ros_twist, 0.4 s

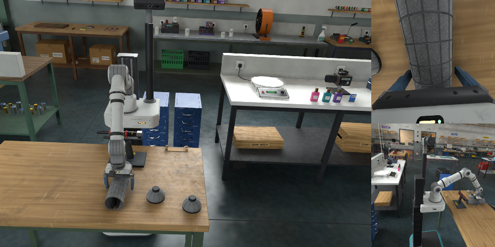R 693 48 22, 0 0 -100, -5 -100 0, 110. Base. Camera 1782 263 948, -88 7 -47, 5 100 5

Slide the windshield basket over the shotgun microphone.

twist: {linear: {x: 0.001, y: 0.000, z: 0.002}, angular: {x: 0.00, y: 0.00, z: 0.00}}
gripper: {position: 0.097}
cmd_vel: {linear: {x: 0.000, y: 0.000}, angular: {z: 0.000}}
